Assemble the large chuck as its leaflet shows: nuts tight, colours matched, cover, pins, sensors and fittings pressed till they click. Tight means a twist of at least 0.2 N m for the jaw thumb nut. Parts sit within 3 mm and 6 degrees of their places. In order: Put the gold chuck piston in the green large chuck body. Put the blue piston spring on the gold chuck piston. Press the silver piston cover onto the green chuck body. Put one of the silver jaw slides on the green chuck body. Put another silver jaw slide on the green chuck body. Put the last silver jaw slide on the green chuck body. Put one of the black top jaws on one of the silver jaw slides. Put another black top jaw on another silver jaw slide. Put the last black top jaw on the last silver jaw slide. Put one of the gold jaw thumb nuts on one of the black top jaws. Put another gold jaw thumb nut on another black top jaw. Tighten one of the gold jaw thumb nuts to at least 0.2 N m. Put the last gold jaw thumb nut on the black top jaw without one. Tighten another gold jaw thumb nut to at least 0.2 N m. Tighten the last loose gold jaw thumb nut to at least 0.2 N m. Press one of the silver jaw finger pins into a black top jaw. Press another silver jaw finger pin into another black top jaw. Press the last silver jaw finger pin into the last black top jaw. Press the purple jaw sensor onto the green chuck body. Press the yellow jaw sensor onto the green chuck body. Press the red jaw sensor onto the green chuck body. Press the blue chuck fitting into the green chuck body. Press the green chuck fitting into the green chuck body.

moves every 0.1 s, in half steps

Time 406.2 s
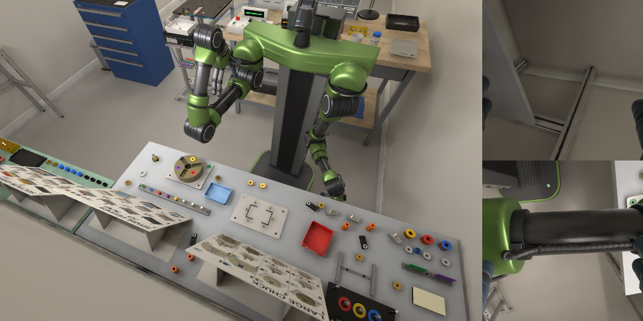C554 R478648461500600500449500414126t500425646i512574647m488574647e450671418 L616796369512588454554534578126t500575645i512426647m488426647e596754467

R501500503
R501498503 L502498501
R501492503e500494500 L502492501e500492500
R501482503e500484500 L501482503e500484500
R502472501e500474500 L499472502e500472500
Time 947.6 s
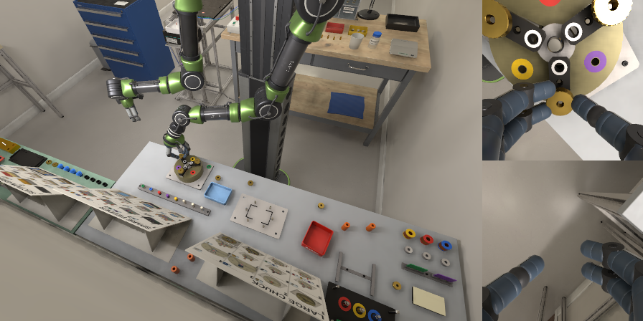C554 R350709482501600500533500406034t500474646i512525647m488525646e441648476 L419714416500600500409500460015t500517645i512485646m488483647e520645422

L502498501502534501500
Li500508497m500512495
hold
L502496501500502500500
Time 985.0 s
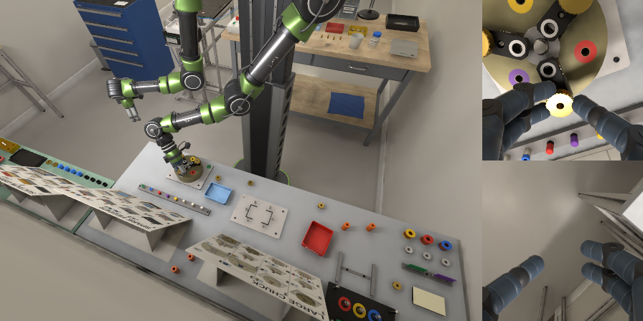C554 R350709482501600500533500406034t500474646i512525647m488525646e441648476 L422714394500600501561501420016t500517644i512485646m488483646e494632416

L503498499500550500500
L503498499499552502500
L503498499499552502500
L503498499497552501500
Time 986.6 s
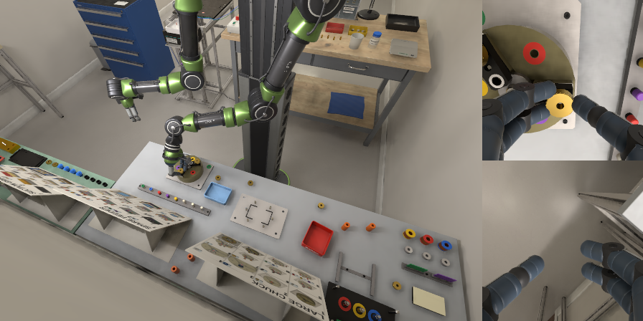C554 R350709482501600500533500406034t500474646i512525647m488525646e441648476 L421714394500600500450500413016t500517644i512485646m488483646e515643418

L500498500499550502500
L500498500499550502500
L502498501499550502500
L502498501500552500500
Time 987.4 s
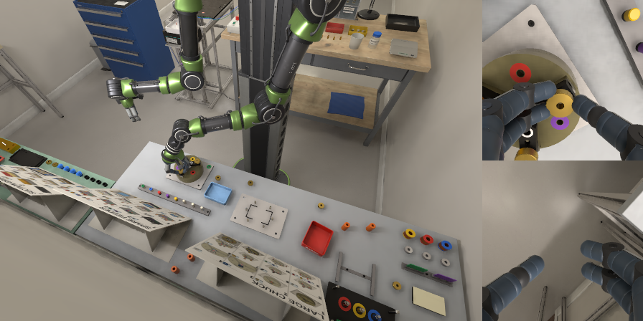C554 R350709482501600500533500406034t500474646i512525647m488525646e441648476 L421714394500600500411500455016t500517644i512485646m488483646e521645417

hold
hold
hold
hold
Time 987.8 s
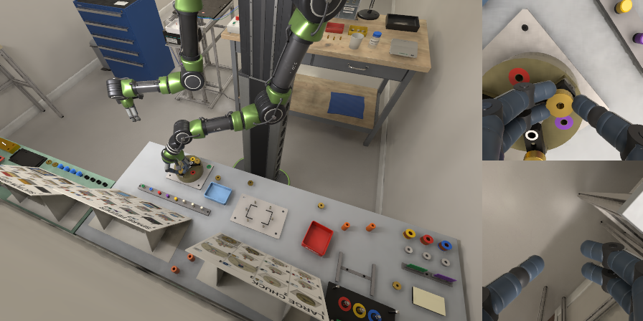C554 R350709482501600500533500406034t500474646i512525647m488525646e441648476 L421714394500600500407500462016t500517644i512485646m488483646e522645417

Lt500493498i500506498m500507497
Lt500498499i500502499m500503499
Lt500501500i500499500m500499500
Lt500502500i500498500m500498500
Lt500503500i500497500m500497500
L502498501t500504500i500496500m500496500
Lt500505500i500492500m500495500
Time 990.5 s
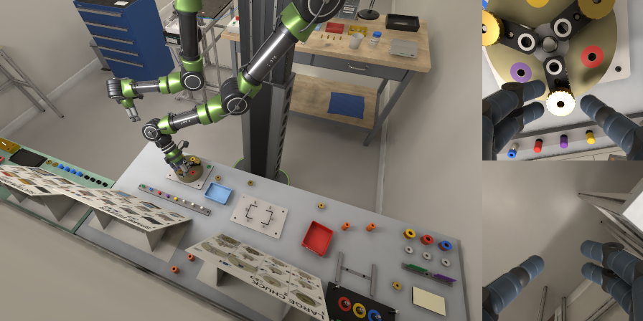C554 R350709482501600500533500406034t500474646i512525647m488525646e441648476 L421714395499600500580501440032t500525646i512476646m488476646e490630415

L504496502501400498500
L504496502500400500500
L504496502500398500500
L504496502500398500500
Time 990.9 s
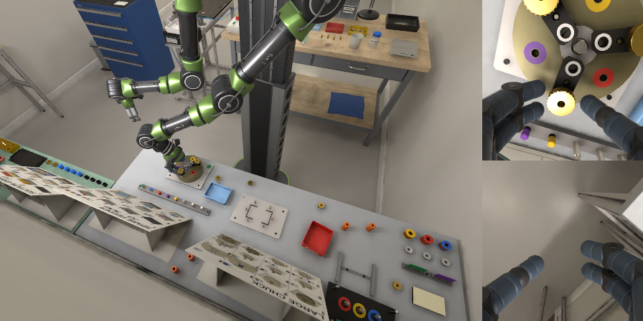C554 R350709482501600500533500406034t500474646i512525647m488525646e441648476 L421714395499600500600501494032t500525646i512476646m488476646e483624411

L504498502501398498500
L504498502503398499500
L502498501503398499500
L502498501502398501500
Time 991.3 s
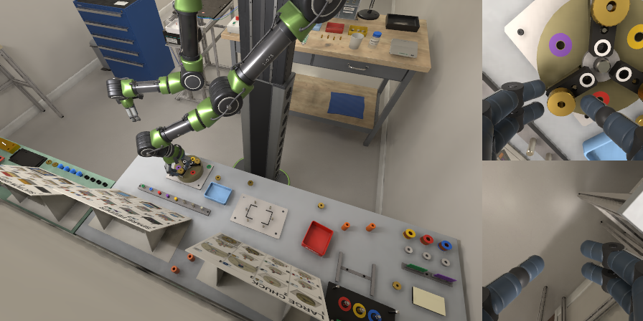C554 R350709482501600500533500406034t500474646i512525647m488525646e441648476 L421714395500600500586500550032t500525646i512476646m488476646e483622406

L502498501500398500500
L504498502500398500500
L504496502502400501500
L504498502502400501500
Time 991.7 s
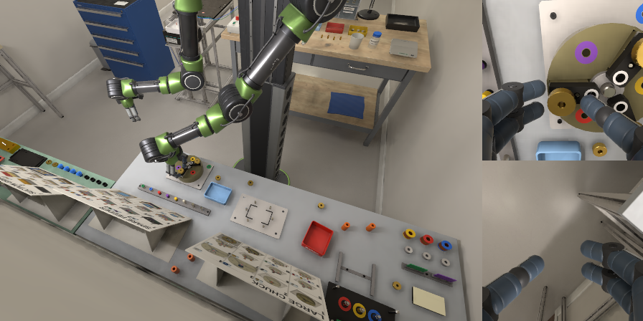C554 R350709482501600500533500406034t500474646i512525647m488525646e441648476 L421714395500600499545501590032t500525646i512476646m488476646e490628404

L503498499502398501500
L503498499502398501500
L502498501502398501500
L502498501500398500500
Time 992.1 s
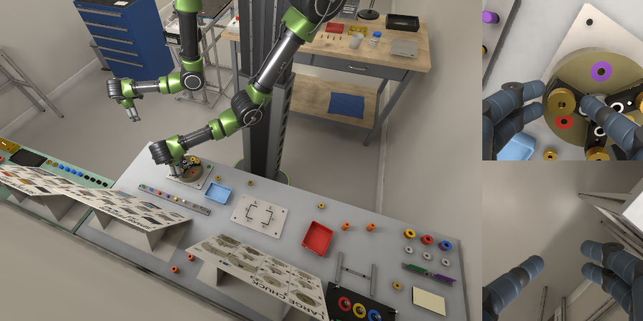C554 R350709482501600500533500406034t500474646i512525647m488525646e441648476 L421714395500600500487500599032t500525646i512476646m488476646e501635405

L502498501500398500500
L503498499499398502500
L503500499501400503500
L502500501501404503500
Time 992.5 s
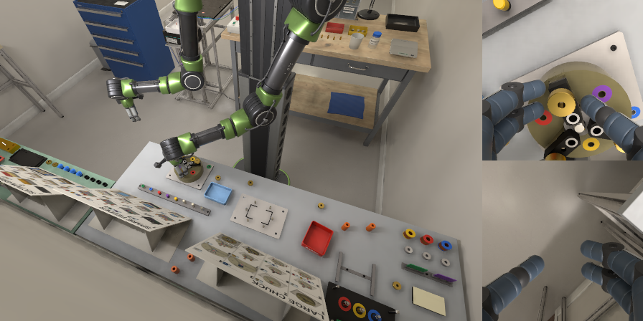C554 R350709482501600500533500406034t500474646i512525647m488525646e441648476 L421714395501600500435500576032t500525646i512476646m488476646e511641409

L502498501501432503500
L502498501499462502500
hold
hold
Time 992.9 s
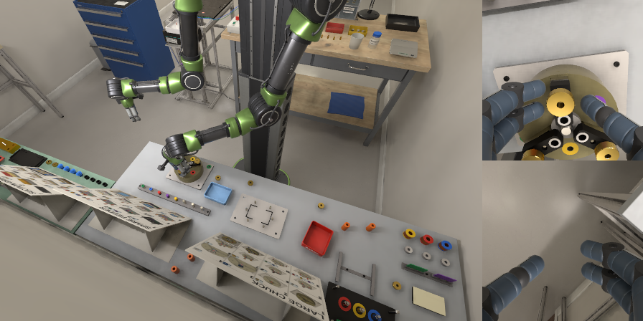C554 R350709482501600500533500406034t500474646i512525647m488525646e441648476 L421714395500600500419500559032t500525646i512476646m488476646e516643411

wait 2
L504498502t500499500
L505498503t500494498i500503499m500504499
Lt500499500i500500501m500501500
L504498502t500495498i500504499m500504499
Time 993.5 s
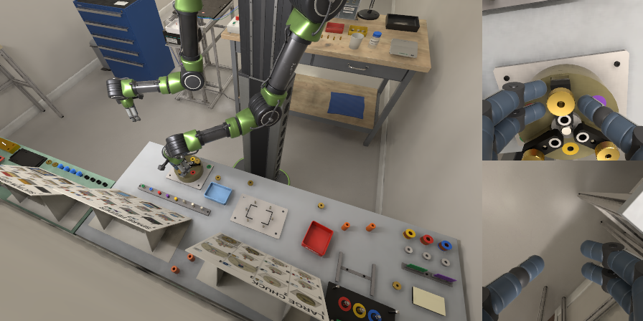C554 R350709482501600500533500406034t500474646i512525647m488525646e441648476 L421714395500600500419500559028t500522645i512477646m488477646e516643411

Lt500501501i500501501m500501501
Lt500497500i500502500m500502500
Lt500501501i500500501m500500501
hold
Lt500496500i500505500m500504500
Lt500496500m500505500
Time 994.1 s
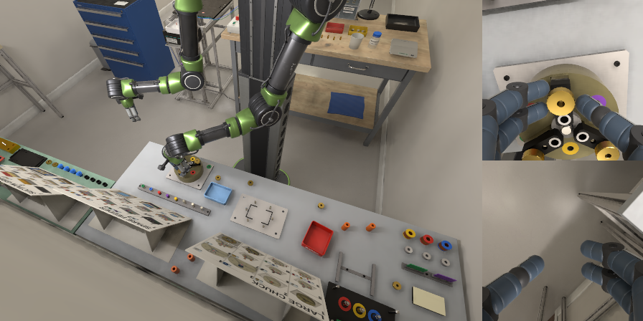C554 R350709482501600500533500406034t500474646i512525647m488525646e441648476 L421714395500600500419500559022t500520645i512481647m488480647e516643411

Lt500496500i500505500m500505500
Lt500501500i500505500m500505500
Lt500499500i500501500m500501500
Lt500494498i500504498m500504498
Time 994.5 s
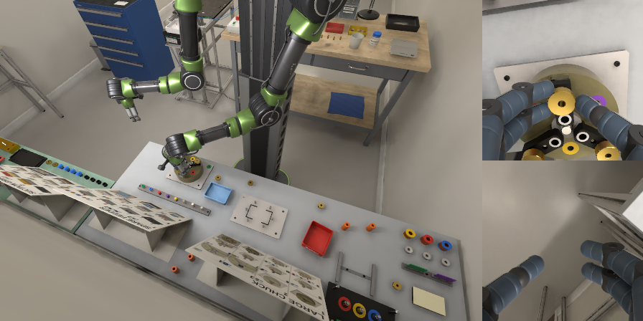C554 R350709482501600500533500406034t500474646i512525647m488525646e441648476 L421714395500600500419500559019t500520646i512483647m488483647e516643411

Lt500488496i500506497m500507497
Lt500487494i500509496m500510496
Lt500488495
Li500509497
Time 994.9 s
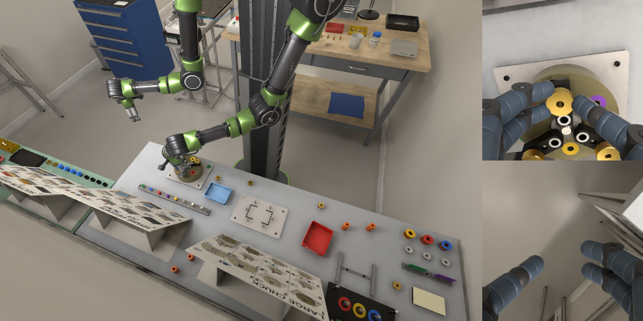C554 R350709482501600500533500406034t500474646i512525647m488525646e441648476 L421714395500600500419500559016t500517644i512484646m488483646e516643411

hold
Lt500489496
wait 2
L502498501500516500500
L504498502500532500500
L504498502500546500500
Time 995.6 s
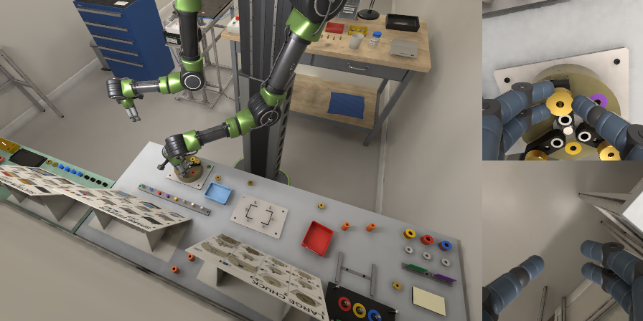C554 R350709482501600500533500406034t500474646i512525647m488525646e441648476 L421714395500600500423500564016t500517644i512484646m488483646e515643411

L504498502502550501500
L504498502502552501500
L504498502500550500500
L504498502500550500500
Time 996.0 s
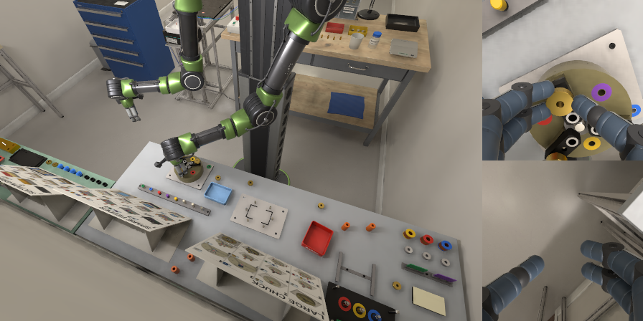C554 R350709482501600500533500406034t500474646i512525647m488525646e441648476 L421714395500600500445500583016t500517644i512484646m488483646e511641409

L504498502500550500500
L504498502500552500500
L502498501500552500500
L504498502500550500500
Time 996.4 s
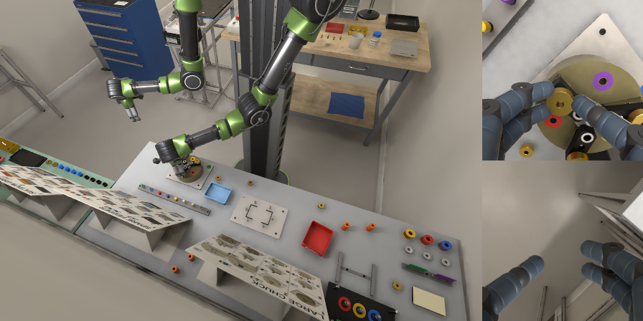C554 R350709482501600500533500406034t500474646i512525647m488525646e441648476 L421714395500600499472500596016t500517644i512484646m488483646e506638407

L502496501500550500500
L504498502500550500500
L504498502500550500500
L504498502501550498500
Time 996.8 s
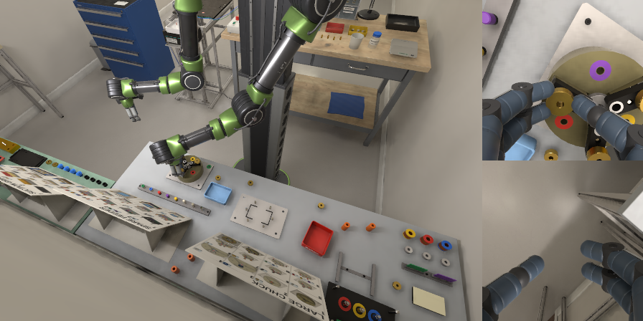C554 R350709482501600500533500406034t500474646i512525647m488525646e441648476 L421714395499600499500501600016t500517644i512484646m488483646e501635405

L504498502501550498500
L504498502501552498500
L504498502500552500500
L504496500500552500500
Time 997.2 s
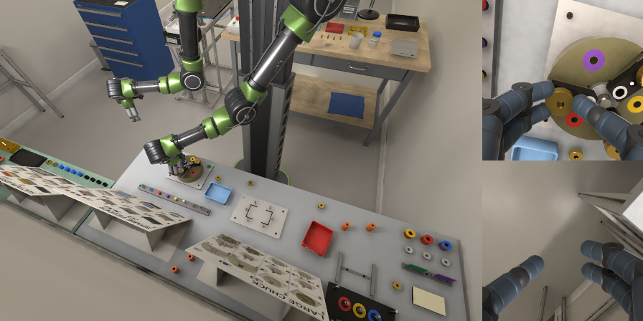C554 R350709482501600500533500406034t500474646i512525647m488525646e441648476 L421714395500600500529500596016t500517644i512484646m488483646e495631404

L504496500500550500500
L504498500500550500500
L504498502500550500500
L504498500500550500500
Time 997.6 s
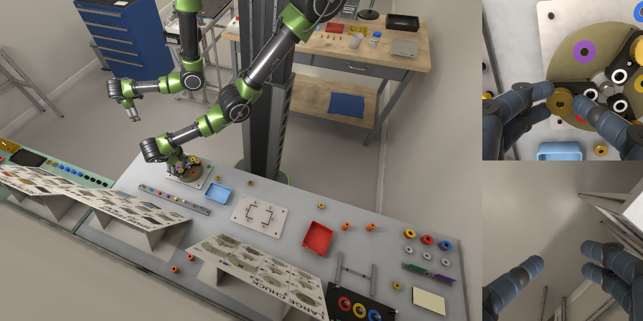C554 R350709482501600500533500406034t500474646i512525647m488525646e441648476 L421714395499600500555500583016t500517644i512484646m488483646e490628404

L504498500500550500500
L504498500500550500500
L504498502500552500500
L504496500498552499500
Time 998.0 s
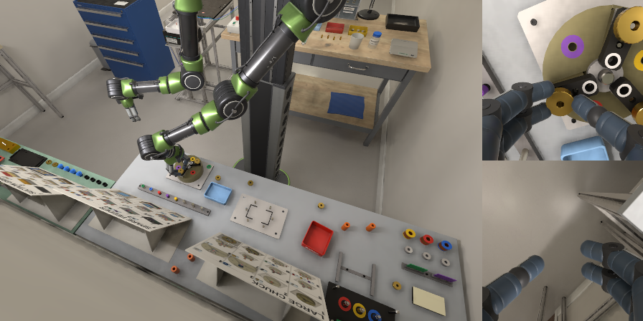C554 R350709482501600500533500406034t500474646i512525647m488525646e441648476 L421714395499600500577501564016t500517644i512484646m488483646e486624405

L504498500498550499500
L504496500500550500500
L504498500500550500500
L504498500500550500500
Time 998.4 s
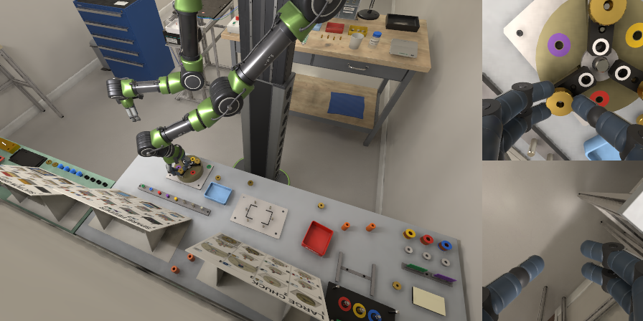C554 R350709482501600500533500406034t500474646i512525647m488525646e441648476 L421714395499600500592501539016t500517644i512484646m488483646e483622406

L504498500498550499500
L504498500498552499500
L504498500500552500500
L504498500500550500500
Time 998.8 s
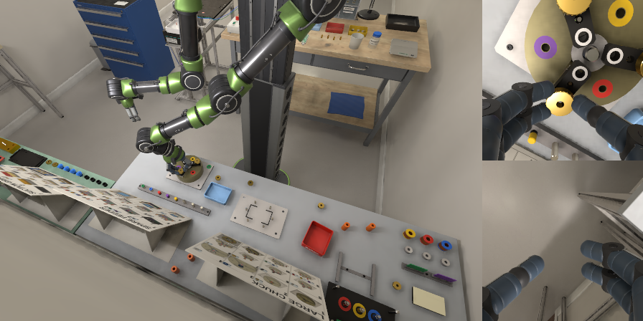C554 R350709482501600500533500406034t500474646i512525647m488525646e441648476 L422714395499600500599501510016t500517644i512484646m488483646e482622408

L504498500500550500500
L504498500498550499500
L504498500498550499500t500490497i500510497m500511496
L504498500500550500500
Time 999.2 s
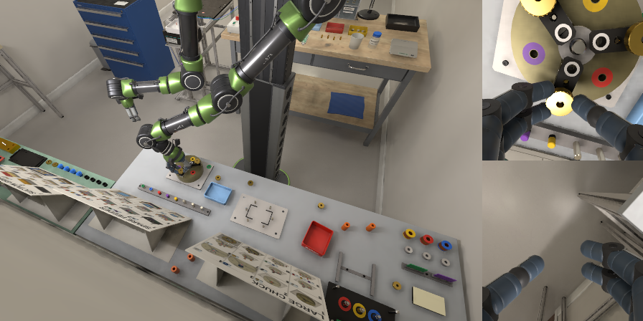C554 R350709482501600500533500406034t500474646i512525647m488525646e441648476 L422714395500600500598500481016t500517644i512484646m488483646e483623411

L504498500500552500500
L504498500499552502500
L504498500499550502500
L504498500499550502500
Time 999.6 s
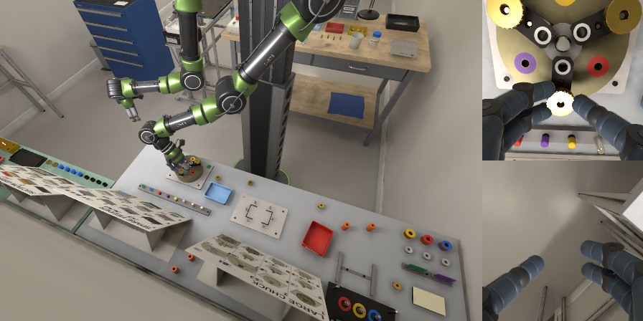C554 R350709482501600500533500406034t500474646i512525647m488525646e441648476 L422714395499600501589501454016t500517645i512485646m488484646e487627413

L503498499498550499500
L503498499498552499500
L503498499498550499500
L504498500499550502500
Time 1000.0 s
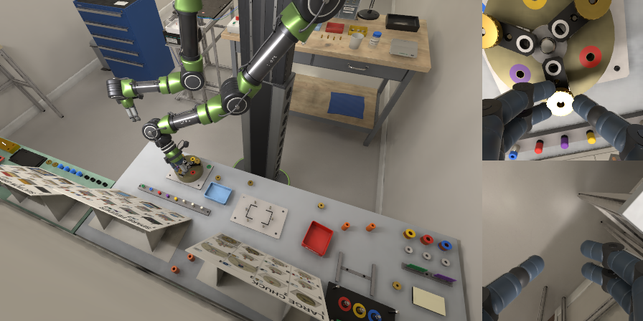C554 R350709482501600500533500406034t500474646i512525647m488525646e441648476 L422714395500600500571500430016t500517645i512485646m488484646e491630415

L504498500499550502500
L503498499499552502500
L503498499500552500500
L503498499500550500500
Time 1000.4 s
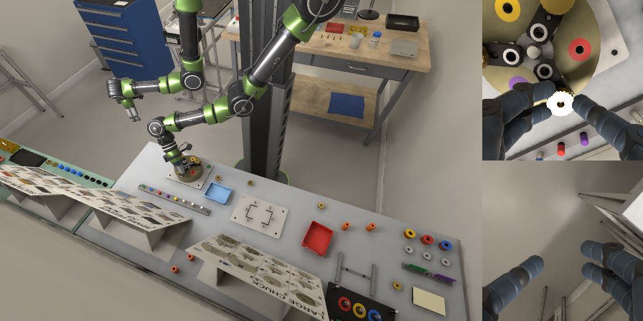C554 R350709482501600500533500406034t500474646i512525647m488525646e441648476 L422714395500600501548501412016t500517645i512485646m488484646e497634417

L503498499500550500500
L503498499499550502500
L502498501499550502500
L502498501499550502500
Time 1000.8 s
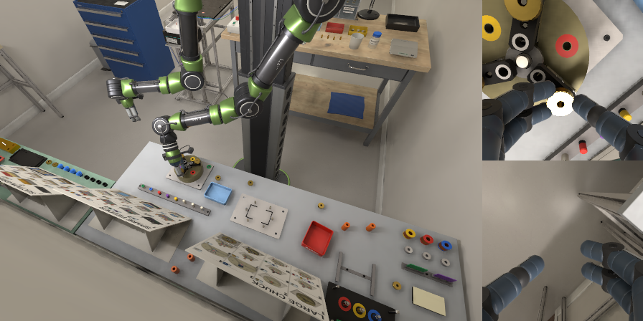C554 R350709482501600500533500406034t500474646i512525647m488525646e441648476 L422714395500600501521501402016t500517645i512485646m488484646e502638418

L500498500499552502500
L503498499499552502500
L502498501499552502500
L503498499500550500500
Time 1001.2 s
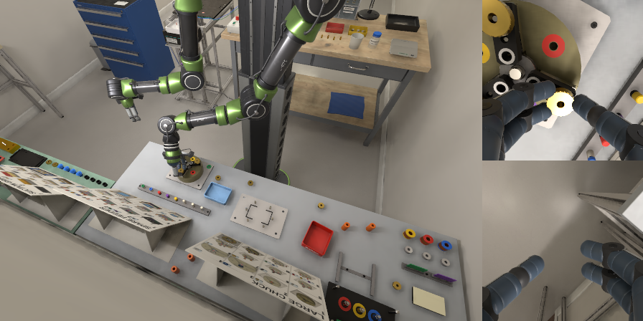C554 R350709482501600500533500406034t500474646i512525647m488525646e441648476 L422714395500600501491501400016t500517645i512485646m488484646e508640418

L502498501500550500500
L502498501500550500500
L502498501499550502500
L503498499499550502500
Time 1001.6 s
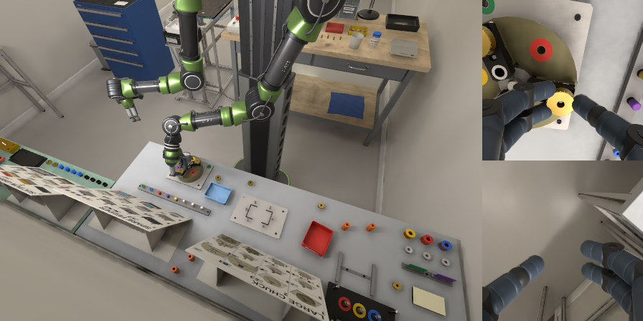C554 R350709482501600500533500406034t500474646i512525647m488525646e441648476 L421714395500600501463501407016t500517645i512485646m488484646e513642418

L502498501499550502500
L502498501499550502500
L502498501499552502500
L502498501500552500500
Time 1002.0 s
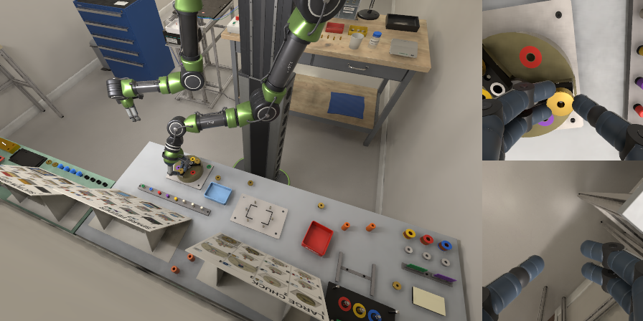C554 R350709482501600500533500406034t500474646i512525647m488525646e441648476 L421714395500600500438500421016t500517645i512485646m488484646e517644418

L502498501500550500500
L502498501500550500500
L502496501499550502500
L502496501501550503500
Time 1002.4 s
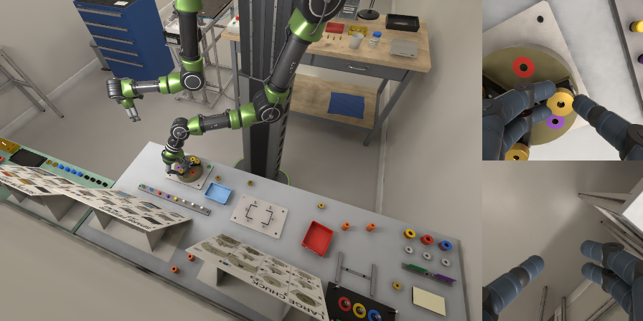C554 R350709482501600500533500406034t500474646i512525647m488525646e441648476 L421714395501600500418500443016t500517645i512485646m488484646e520645417

L502498501501548503500
L502498501500534500500
L502498501500520500500
hold
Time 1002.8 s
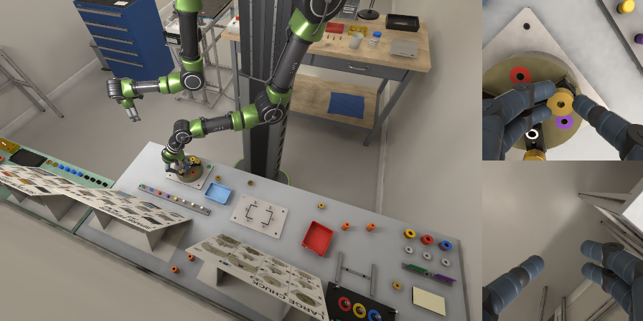C554 R350709482501600500533500406034t500474646i512525647m488525646e441648476 L421714395500600500408500462016t500517645i512485646m488484646e522645417

hold
hold
L503496499
hold
Lt500494498i500504498m500505498
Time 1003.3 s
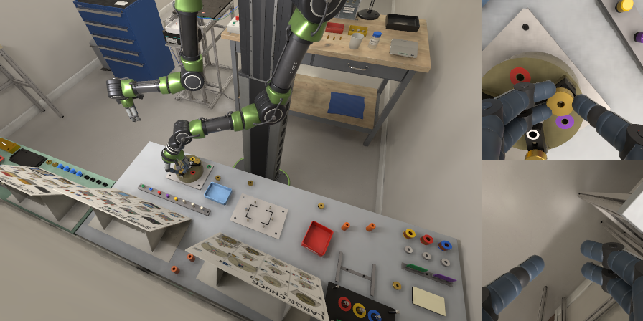C554 R350709482501600500533500406034t500474646i512525647m488525646e441648476 L421714394500600500407500463016t500517645i512485646m488484646e522645416

L502498501t500499500i500501500m500501500
Lt500502500i500499500m500499500
Lt500503500i500498500m500497500
Lt500504500i500496500m500496500
Lt500506500i500492500m500494500
Li500492500
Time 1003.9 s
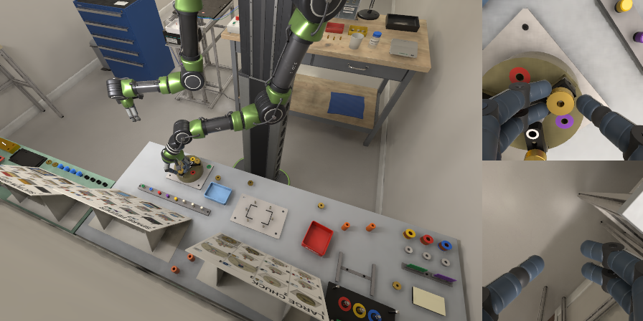C554 R350709482501600500533500406034t500474646i512525647m488525646e441648476 L421714394500600500407500463026t500522645i512480647m488479647e522645416

Lt500503500i500495500
hold
hold
L504498500500482500500
L504498500500450500500
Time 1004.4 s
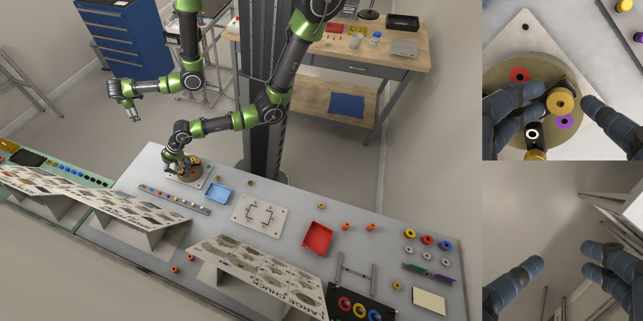C554 R350709482501600500533500406034t500474646i512525647m488525646e441648476 L421714394500600500408500461033t500525645i512475647m488476647e522645417

L504498500500422500500
L504498500500406500500
L504498502499400502500
L504498502499398502500
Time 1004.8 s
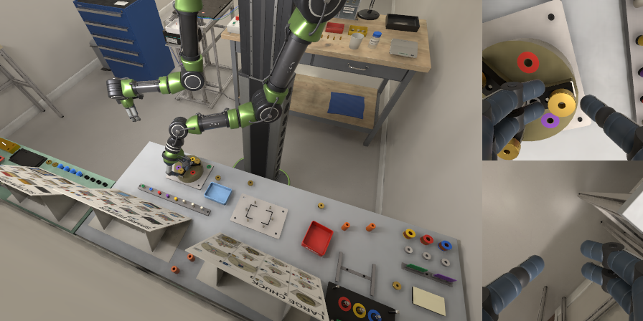C554 R350709482501600500533500406034t500474646i512525647m488525646e441648476 L422714395500600501436501423033t500525645i512475647m488476647e518644418

L502498501497398501500
L503498499498398499500
L503498499498398499500
L503498499500398500500
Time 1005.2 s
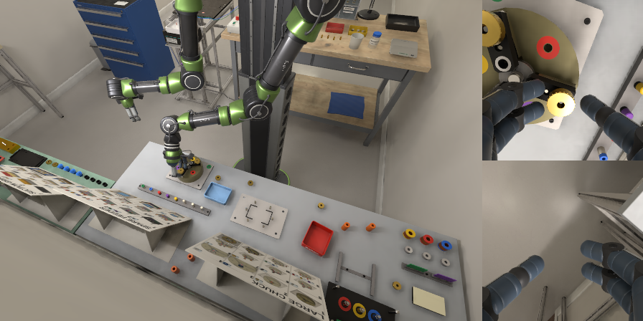C554 R350709482501600500533500406034t500474646i512525647m488525646e441648476 L422714395500600501490501401033t500525645i512475647m488476647e508641418

L504496502500398500500
L504496502500398500500
L504496502501398498500
L504498502501398498500
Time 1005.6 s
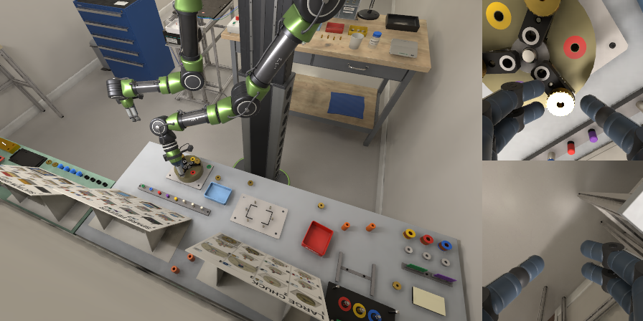C554 R350709482501600500533500406034t500474646i512525647m488525646e441648476 L422714395499600501547501412033t500525645i512475647m488476647e498635417

L504498502501398498500
L504498502501398498500
L504496502501400498500
L504496502501398498500
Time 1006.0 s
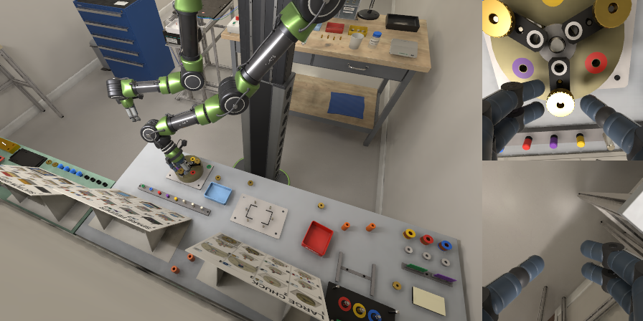C554 R350709482501600500533500406034t500474646i512525647m488525646e441648476 L422714395499600500588501452033t500525645i512475647m488476647e487627414

L504496502501398498500
L504498502501398498500
L502498501500398500500
L502496501500398500500
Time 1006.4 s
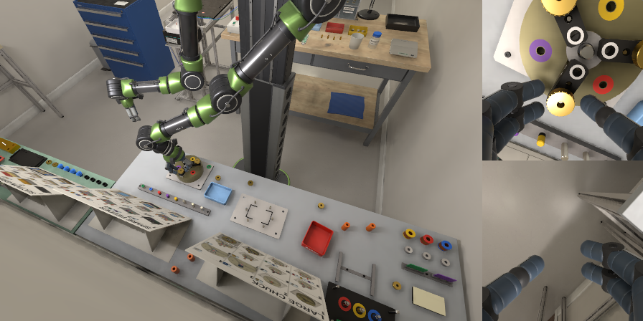C554 R350709482501600500533500406034t500474646i512525647m488525646e441648476 L421714395499600500600501509033t500525645i512475647m488476647e482622409

L504496502500398500500
L504496502502400501500
L504498502502400501500
L504498500502398501500
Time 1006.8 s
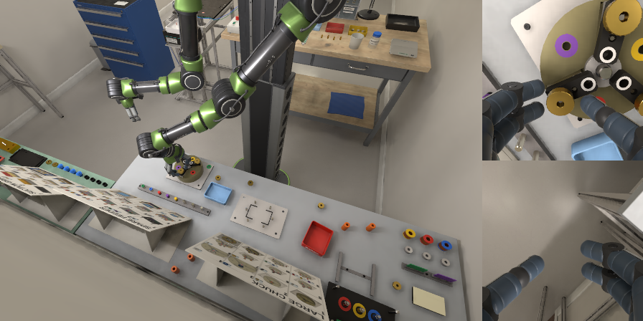C554 R350709482501600500533500406034t500474646i512525647m488525646e441648476 L421714395499600499578501562033t500525645i512475647m488476647e486625405

L502498501502398501500
L503498499503398499500
L502498501502398501500
L502500501502398501500
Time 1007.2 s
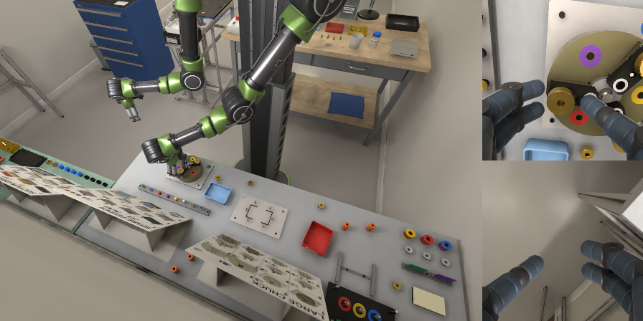C554 R350709482501600500533500406034t500474646i512525647m488525646e441648476 L421714395500600500531500595033t500525645i512475647m488476647e494631404

L504500502502398501500
L502498501502398501500
L503498499500398500500
L503498499500398500500
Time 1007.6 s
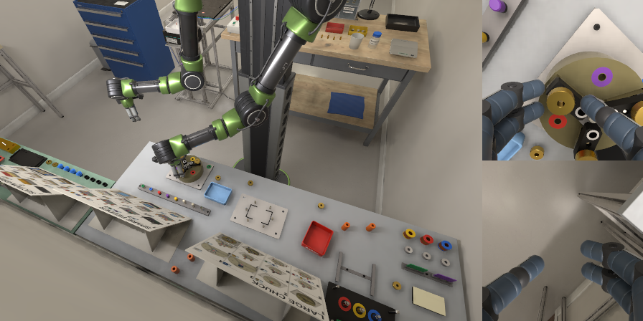C554 R350709482501600500533500406034t500474646i512525647m488525646e441648476 L421714395500600500473500596033t500525645i512475647m488476647e505638406

L502498501500400500500
L502498501501400503500
L502498501501416503500
L503498499501446503500
